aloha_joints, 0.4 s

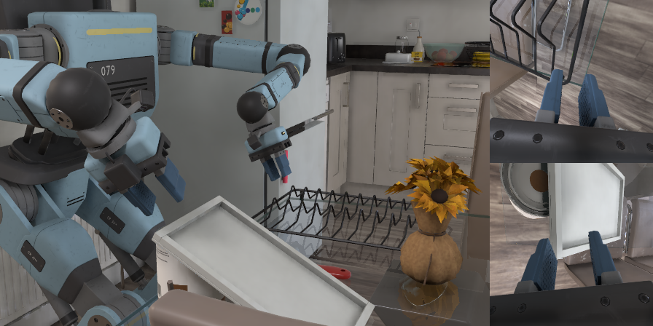R joints 88 70 -90 63 -55 74 -120, 666 -648 967, 32 52 -79, 87 17 46, 40. L joints 84 19 -101 104 55 -78 1, 568 16 832, 42 0 -91, -91 0 -42, 22. Torso joints 203. Camera 1114 -1322 1201, -42 88 -23, 90 43 0
[1.462, 0.338, -1.768, 1.817, 0.966, -1.361, 0.022, 0.23, 1.544, 1.213, -1.569, 1.100, -0.960, 1.288, -2.093, 0.42, 0.203]

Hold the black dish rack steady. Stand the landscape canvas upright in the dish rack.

[1.461, 0.338, -1.768, 1.817, 0.966, -1.361, 0.022, 0.23, 1.396, 1.271, -1.463, 1.047, -0.688, 1.204, -2.416, 0.42, 0.203]
